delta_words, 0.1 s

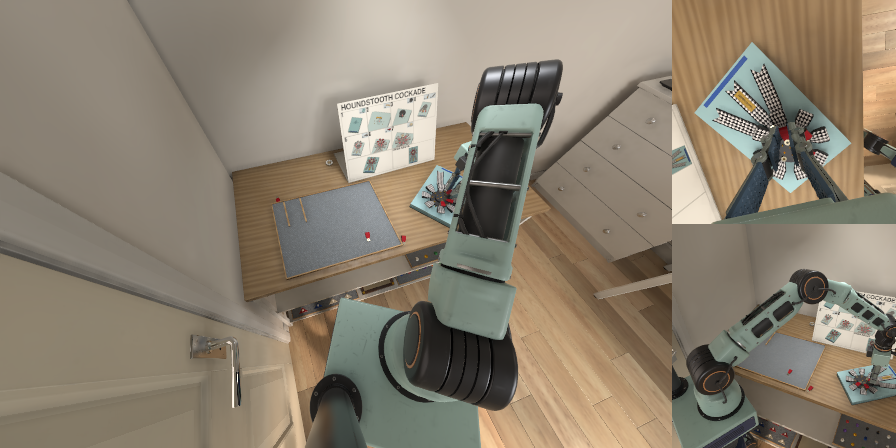R 445 658 555, 2 100 2, 40 2 -92, 15. Base. Camera 730, 0 86 52, 100 0 0

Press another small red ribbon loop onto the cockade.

R down 3 near 2 close 15 B500500500
